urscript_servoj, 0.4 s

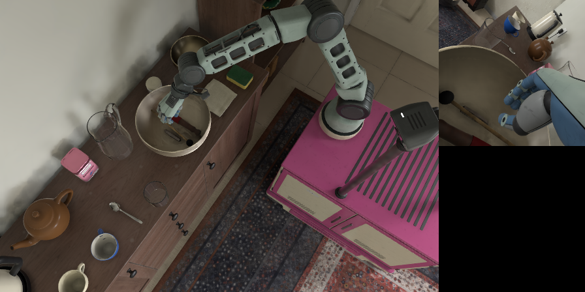R joints -17 27 35 85 5 39 -46, 760 447 151, 11 -1 -99, 10 99 0, 14, tips 13 28 103, 17 54 105, 4 56 105, -10 55 102, -24 57 92. Camera 311 806 1267, 21 -30 -93, -82 -57 0
servoj([-0.2912, 0.4727, 0.6080, 1.4865, 0.0945, 0.6844, -0.7954])
rq_move(209)
set_thumb([0.013, 0.028, 0.103])
set_index([0.017, 0.054, 0.105])
set_middle([0.004, 0.056, 0.105])
set_ring([-0.010, 0.055, 0.102])
set_little([-0.024, 0.057, 0.092])

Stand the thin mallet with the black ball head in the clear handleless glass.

servoj([-0.2936, 0.4850, 0.6052, 1.4851, 0.0905, 0.6727, -0.7987])
rq_move(197)
set_thumb([0.013, 0.024, 0.105])
set_middle([0.004, 0.055, 0.105])
